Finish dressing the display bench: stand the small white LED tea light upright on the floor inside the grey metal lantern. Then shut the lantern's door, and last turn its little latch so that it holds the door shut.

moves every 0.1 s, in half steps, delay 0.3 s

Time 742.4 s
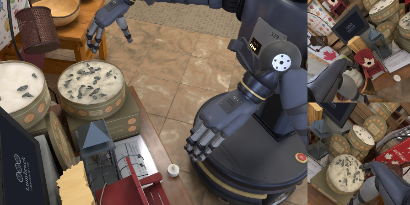C546 R470638446500600500411500455096t515488623i521606624m504606625r487607622l472604602e495632526 L535636356500600500589500545096t515512623i521394624m504394625r487393622l472396602e604638325

hold
Rm500498500
Ri498500500m500481499r500489501l500498501
Ri496500500m500456485r500458494l502476507
Ri495500500m502444462r502436467l506446496
Rm502457456r503447447l507438468
Ri498500500m502481467r502476454l504461454
Rr501496475l502487462
Rm500499494l500501484
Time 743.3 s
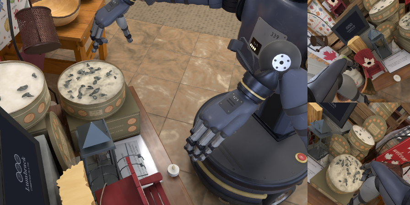C546 R470638446500600500411500455074t515488623i516605624m505548592r489543592l477552599e495632526 L535636356500600500589500545096t515512623i521394624m504394625r487393622l472396602e604638325

Rt500501500i499499500m500500496r500500496l501500495
R511506487500496502500t500502501l501500497
R528516466500490506500t500512503i500488503m500500497r500500498
R546530445501486512500t500508501i500492501m500500499l500500499
R557540432500482516500t500507501i500492501
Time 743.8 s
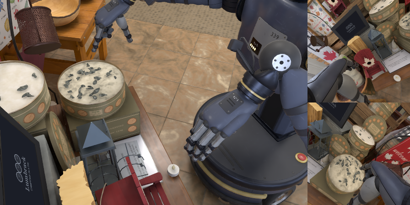C546 R471638445499600500411500454070t515489623i515604624m506544575r490540566l479539561e494632525 L535636356500600500589500545096t515512623i521394624m504394625r487393622l472396602e604638325

R562546426500480516500t500509499i500491499r500500501
R564550426500478516500t500509500i500490500
R562556426500478516500t500510500i500489500
R558562429500478516500t500511500i500490500e503540446
R555566434500480516500t500510500i500489500
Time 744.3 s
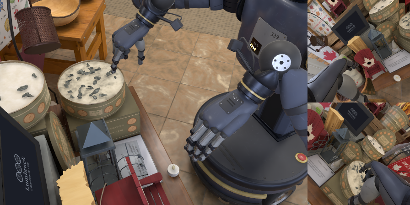C546 R484648429487599499420489441051t515501625i515590626m506544574r490540566l479539560e493636517 L535636356500600500589500545096t515512623i521394624m504394625r487393622l472396602e604638325

R553568439500480516500t500509500i500489500
R543558450499482513500t500509500i500495500
R532544463498486509500t500509500i500494500
R517526479500492506500t500503499i500493499r500501499
Rt501513497i502480496m500500498r500500498l500500498
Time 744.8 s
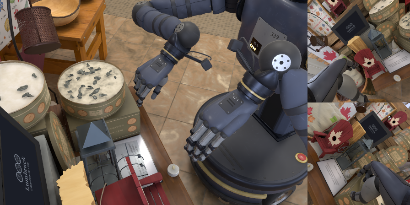C546 R500666410471596495437478426027t515517625i515573626m506544574r490540566l479539560e494646501 L535636356500600500589500545096t515512623i521394624m504394625r487393622l472396602e604638325

R502500500t500503499i500496499m500500501r500501500l501500500
Rt501512498i501492498m500500498r500500499l501500498
R500500500t499496501i498510502m500500501r500500501l500500501
R512508489505492503500
R531522469511480510500l500500501
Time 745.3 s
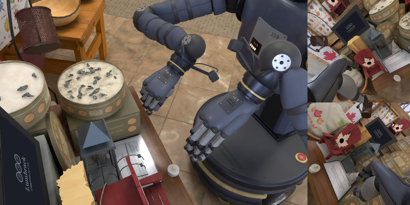C546 R502670407469595494440476423010t516528623i516561624m506544574r490540565l479539559e495648499 L535636356500600500589500545096t515512623i521394624m504394625r487393622l472396602e604638325

R546532453516470514500
R552538445521466517500t500500501i501500500e511504437
R554544443521464517500t500501500i500499500
R554548443521462517500
R547550443519462518500t500504499i500497499e512482441
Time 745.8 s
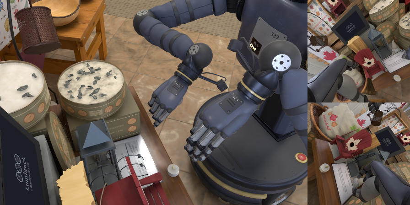C546 R511676398460592498459481411017t515524624i515569625m506544574r490540566l479539560e496648488 L535636356500600500589500545096t515512623i521394624m504394625r487393622l472396602e604638325

R543552444519462518500t501508498i501493498m500500498r500501498l500500498e513470439
R535550450519466516500t500502500i500497500m500500501r500501500l501500500
R526544458516470513500t501506499i501493499m500500499r500500498l500500499
R516530473510480508500t501511497i502488497m500500497r500500497l500500498
Rt499498501i499502501m500500501r500499501l500500501
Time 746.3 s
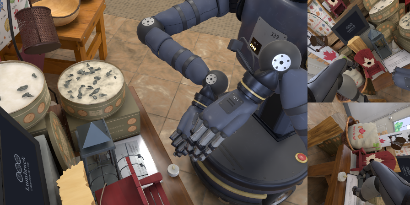C546 R522688384447585499492494401009t515530623i516564624m506544573r490540565l479539559e500645474 L535636356500600500589500545096t515512623i521394624m504394625r487393622l472396602e604638325

Rt499494502i498507502m500500502r500500502
R500500500m500500502r500500502l500500502
Rm500500501r500500501
R496508499
R487520499
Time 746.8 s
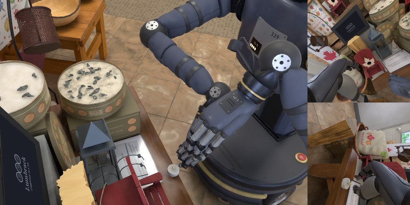C546 R524693379443582498503500400011t515529624i515565626m506544574r490540566l479539560e502644468 L535636356500600500589500545096t515512623i521394624m504394625r487393622l472396602e604638325

R482528501
R480530501
R484528500
R490522501
R496512501
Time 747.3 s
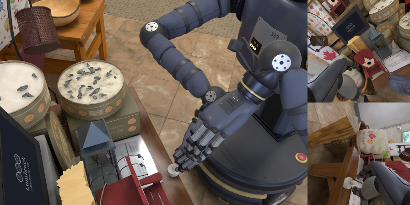C546 R521699379443582498503500400012t515527625i515566626m506544575r490540566l478539560e502646470 L535636356500600500589500545096t515512623i521394624m504394625r487393622l472396602e604638325

R498504500
hold
Rt500503500i500498500
Rt500507500i500494500
Ri501494500
Rt500506500i501494500
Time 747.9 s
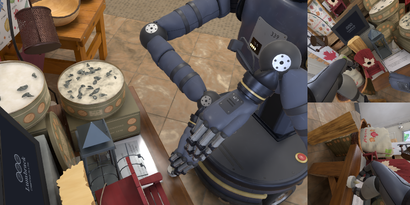C546 R520702379443582498503500400012t515527625i515566626m506544575r490540566l478539560e502647471 L535636356500600500589500545096t515512623i521394624m504394625r487393622l472396602e604638325

Rt500505500i501494500
Rt500505500i500494500
Ri500497500
Rt501505498i501495498m500500499r500500499
Rt501507497i501493497m500500497r500500497l501500497
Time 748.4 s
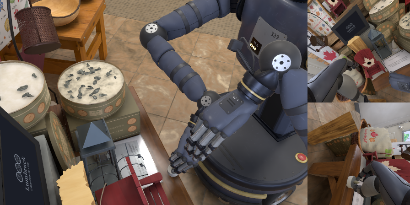C546 R520702379443582498503500400001t515535625i516558626m506544574r490540566l478539560e502647471 L535636356500600500589500545096t515512623i521394624m504394625r487393622l472396602e604638325

hold
Rt500509498i501491498m500500497r500500497
Rm500500497r500500497l500500498
R499486502500498500500m500500497r500500497l500500498
R496464507
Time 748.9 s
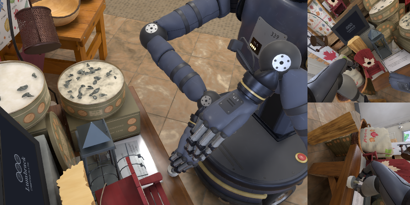C546 R520702379443582498503500400000t515536624i516557626m506544572r490540563l479539557e502647471 L535636356500600500589500545096t515512623i521394624m504394625r487393622l472396602e604638325

R487462516498496500500t502509497i502491497m500500497r500501498l501501498e484482525
R481476521496494499500m500500497e481492540
R463490526496490499500m500500497r500501498l500501498e478490553
R445496528494488500500i501491497m500501498r499501498e473468563
R429500522494486500500m500501498l500501499e475462562
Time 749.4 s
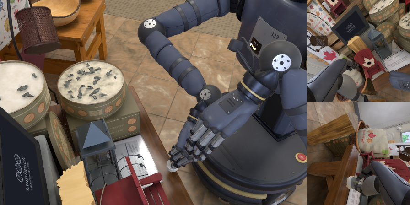C546 R518696381443582496506499400000t514537625i516556626m506544568r491540560l479540554e499644476 L535636356500600500589500545096t515512623i521394624m504394625r487393622l472396602e604638325

R417502507494486500500e481468554
R422502495493488498500e489482538
R440500491496492499500
R463500493498496499500
hold
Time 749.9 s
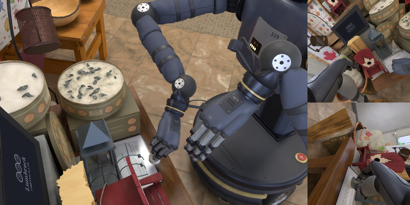C546 R500695385444582484518493402000t515536625i516556626m506545565r490541558l479541553e494637490 L535636356500600500589500545096t515512623i521394624m504394625r487393622l472396602e604638325

hold
R498500499
R481502490
R462504479e501482481
R452504473e502470475
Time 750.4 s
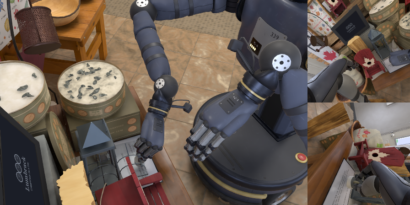C546 R494695384446582481521491403000t515536625i516556626m506545564r490541558l479541553e493636491 L535636356500600500589500545096t515512623i521394624m504394625r487393622l472396602e604638325

R452502473e504466466
R455502478e504466468
R460500481e505472478
R467500486e505484478
R472502488e504488484
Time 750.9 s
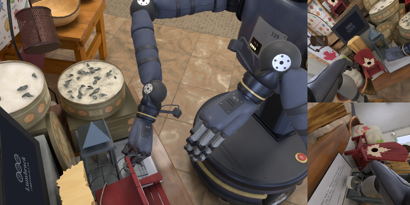C546 R483696378446582481520492402000t515536625i516556626m506545564r490541558l479541553e494628483 L535636356500600500589500545096t515512623i521394624m504394625r487393622l472396602e604638325

R482506492e504490484
R489508497t501507498i501493498r500501499e503490489
Rt500502499i500498499r500501500e502492493
Rt500499500i500501500r500499500
Rt500498500i500502500r500499500
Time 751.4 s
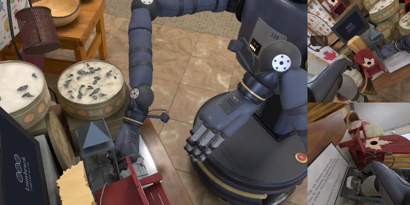C546 R475697374446582481520491402000t515536625i516556626m506545564r490541558l479541553e495625479 L534636356500600500589500545096t515512623i521394624m504394625r487393622l472396602e604638325

Rt500498500i500503500
hold
Rt501500500m500500502r500500502l500499502
Ri500500499r500498503l500498503
Rt500498500i499503500m500498505r500499506l501498503
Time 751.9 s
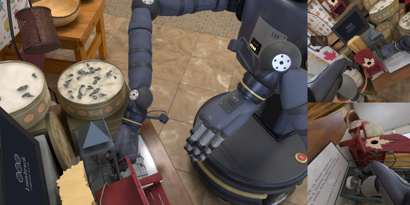C546 R475698374446582481520491403003t514534625i516559626m506545564r490541558l479541553e495624478 L535636356500600500589500545096t515512623i521394624m504394625r487393622l472396602e604638325

R500498500i499503500m500499504l501498503
R500496500m500500503
Ri500501500m500500502r500500502l500500502
Rm500500502r500500502
Rm500500502l500500501
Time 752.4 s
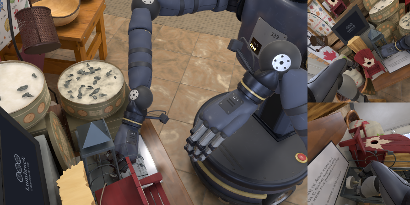C546 R475698374446582481520491402006t515532625i515562626m506543569r490540563l479539556e495624478 L535636356500600500589500545096t515512623i521394624m504394625r487393622l472396602e604638325

Rm500500502l500500501
R502500501m500500502l500500501
R516500506m500500502
R530500513m500500502l500501501
R535504514
R530512511
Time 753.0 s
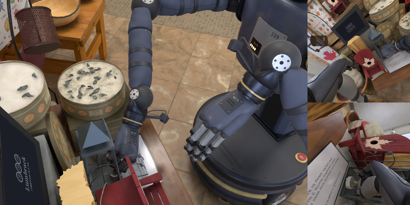C546 R477697375446582481521491403006t515532625i515562626m507544573r490540566l478539559e495624479 L535636356500600500589500545096t515512623i521394624m504394625r487393622l472396602e604638325

R516524506
R502528500
R488520495
R479508491
R477500489
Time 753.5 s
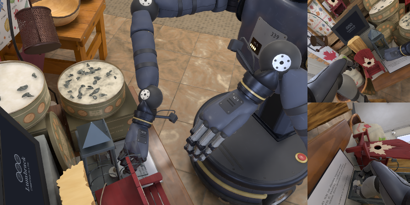C546 R482702377446582481520491402006t515532625i515562626m507544574r490540566l478539560e495629482 L535636356500600500589500545096t515512623i521394624m504394625r487393622l472396602e604638325

R477498491
R477498491
R477500491
R486500495
hold
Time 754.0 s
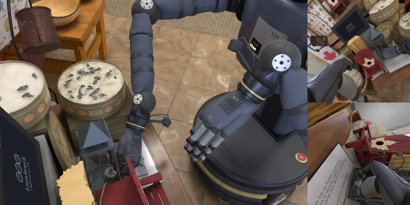C546 R476703375446582481520491403006t515532625i515562626m507544574r490540566l478539560e496629478 L535636356500600500589500545096t515512623i521394624m504394625r487393622l472396602e604638325

hold
R526496512 L477496506498516500500t500497501i500503501m500503500r500504500l500502501e498484499
R551490522t501499500i500501500 L453492510496532501500t500494502m500502500r500506500l500504502e495470497
R565484529500502498500 L441488513494538501500t500497501m500503500r500503500l500502501e489462499
R572480531498506492500t500497500i499502500 L437488514495542503500t500495500i500506500m500509500r500505500l500504502e480474503
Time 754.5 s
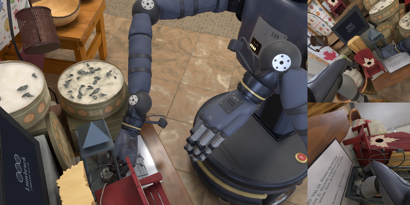C546 R477702375446582481521491403006t515532625i515562626m507544574r490540566l478539560e495628479 L533636356500600499591500541096t515512623i521395624m504394625r487394622l472396602e604637325

R576464532495518481500t500492500i500508500 L436488514495544503500t500496500m500505500r500505500l500505503
R577448528490532469500t500497500i500502500 L434490515495542503500t500492500i500508500m500508500r500509500
R573438519484540469500t500491500i500509500 L436490514493542504500t500495500m500505500r500505500l501505503
R564438506478546479500t500499500i500502500 L436490514493544504500t500492500i500509500m500509500r500508500l501509503
R545444491472548495500t500491500i500510500 L436490514495544503500t500496500i500505500m500505500r500505500l500504502
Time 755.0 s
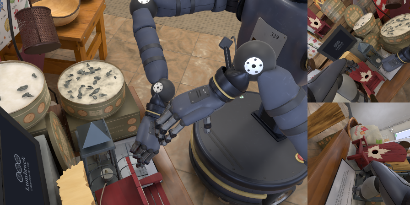C546 R497694383455588484506485401015t515526625i515568626m507544574r490540566l478539560e493630488 L515633359498600495600503503085t515503624i521403625m504402625r488403622l472403606e596631327

R531450476469546510500t500499500i500501500e517502436 L437492514495542503500t500492500i500508500m500508500r500508500l500506501
R521456468471544516500t500491499i500509499e525426403 L441496513495538503500t500495500m500505500l499502500e477496514
R514458467472540520500t500485499i500514499e536398392 L447496511495534503500i500505500m500505500r500505500l500503500e457492525
R512462472476536519500t500494500i500506500e544432404 L447496511495536503500t500496500i500505500m500505500r500505500l499499499e452498531
R511470477479532516500t500490500i500509500e542472421 L439502513494540501500t500496500i500505500m500505500r500505500l499497498e449490534
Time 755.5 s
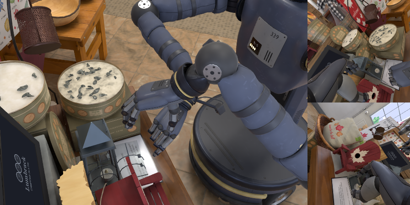C546 R508680380451585480466460415024t515520625i515574626m507544574r490540566l478539560e496627476 L498631363492599491593504464065t515493625i521414625m504413625r488414622l473415610e583629333

R508478482485524512500t500487500i500512500e533490444 L437504512494542501500t500496500i500505500m500505500r500505500l499503498
Rt500480499i500518499 L437504514495542503500t500496500i500505500m500505500r500505500l499499499
L436506514493542504500t500496500i500505500m500505500r500505500l500492498
Rt500491499i500509499 L436508514493542504500t500496500i500505500m500505500r500505500
L441508513495540503500t500496500i500505500m500505500r500505500l500494499
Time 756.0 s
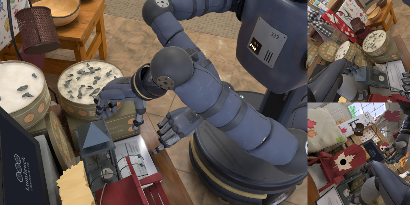C546 R510672375436574480453442433055t515499625i515595625m507544574r490540566l478539560e505618459 L481631366487599490573503432053t515488624i521421625m504420625r488421622l473420610e569625343

L449506509495534503500t500496500m500504500
L465504507495524503500t500495500
Lt500496500
Lt500498500i500502500m500501500
Lt500493499i500504499m500502499
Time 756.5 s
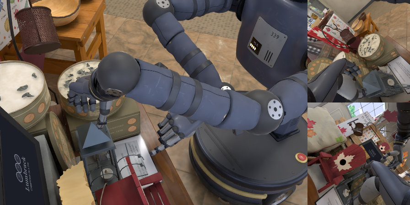C546 R510672375436574481453442433069t515490624i515604624m507544574r490540566l478539560e505618459 L467633369482598491546500411040t515482624i521428625m504427625r488427622l472410609e555615361

L500500500500500500500t500499500i500501500m500501500l500507500
Lt500499500i500498500m500499500l500513501
hold
R487502499 L500508500m500499500
R464506497e493492512 L500522500l500504499
